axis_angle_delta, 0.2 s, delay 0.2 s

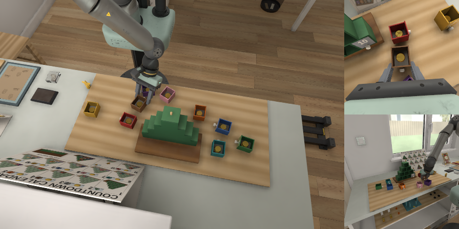R 413 172 48, 46 -16 -87, -34 -94 0, 47. Base. Camera 855 366 819, -45 -7 -89, -18 98 2

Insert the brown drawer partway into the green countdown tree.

position: 1.6 7.0 1.4; rotation: -0.04 -0.22 0.97 23.2; gripper: 4.4
base: 0.0 0.0 0.0
